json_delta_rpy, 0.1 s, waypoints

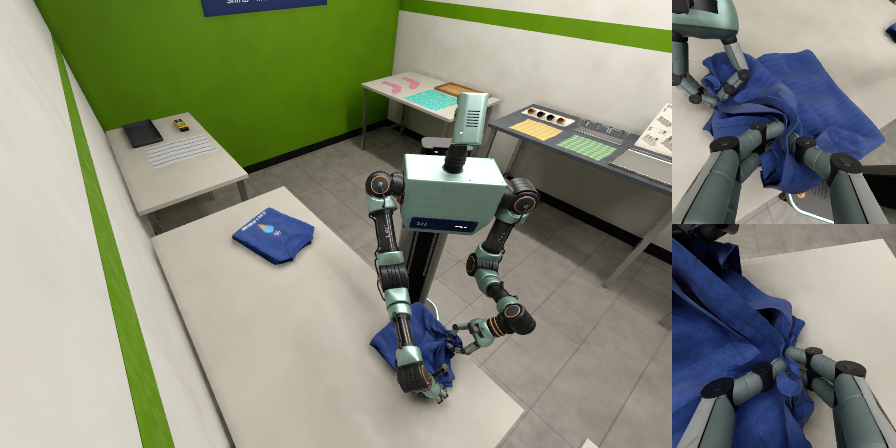R 550 -4 818, -28 46 -84, 83 56 3, 0, tips 0 -4 138, 12 9 142, -12 11 142. L 430 47 887, 5 -70 -72, -95 -26 19, 0, tips 0 8 143, 12 -7 145, -12 -9 146. Base. Camera 989 -277 1895, -74 -9 -67, -12 99 0

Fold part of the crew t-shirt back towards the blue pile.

{"right": {"position": {"x": -4.6, "y": -1.2, "z": -2.8}, "rotation": {"roll": 0.0, "pitch": 0.6, "yaw": 0.1}, "thumb": {"thumb_x": 0.0, "thumb_y": -1.0, "thumb_z": 2.3}, "index": {"index_x": 0.0, "index_y": -1.0, "index_z": 1.2}, "middle": {"middle_x": 0.0, "middle_y": -4.9, "middle_z": 0.3}}, "left": {"position": {"x": -0.4, "y": 0.0, "z": 0.2}, "rotation": {"roll": 0.0, "pitch": 0.4, "yaw": 0.3}, "thumb": {"thumb_x": 0.0, "thumb_y": -9.1, "thumb_z": -4.2}, "index": {"index_x": 0.0, "index_y": 7.1, "index_z": -3.1}, "middle": {"middle_x": 0.0, "middle_y": 7.4, "middle_z": -3.7}}, "base": {"forward": -0.1, "left": 0.1, "turn_left": 0.0}}
